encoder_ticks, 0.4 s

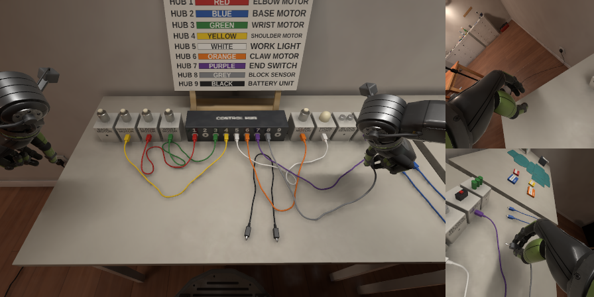R joints 111 62 -128 117 -115 97 -28, 410 -399 91, 12 -1 -99, -9 -100 0, 5, tips 13 36 124, 26 55 126, 6 57 125, -10 43 56, -22 41 51. L joints 121 72 -127 121 -113 104 -45, 384 427 145, 3 -1 -100, -1 -100 1, 23, tips 15 -28 124, 23 -65 125, 6 -66 125, -10 -40 66, -22 -40 59. Torso joints 389. Base. Head 0 52. Camera 97 0 551, 62 0 -79, 0 -100 0
3305,2755,592,3378,744,3154,1734,5,13,36,124,26,55,126,6,57,125,-10,43,56,-22,41,51,3420,2863,606,3422,765,3232,1534,23,15,-28,124,23,-65,125,6,-66,125,-10,-40,66,-22,-40,59,389,0,0,2048,2048,2639

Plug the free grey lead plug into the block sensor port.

3246,2781,632,3368,637,3084,1607,0,18,64,112,21,40,119,6,44,119,-10,42,56,-21,41,51,3420,2863,606,3421,765,3233,1534,23,16,-27,124,24,-66,125,6,-65,125,-10,-40,66,-21,-40,59,388,0,0,2048,2048,2638
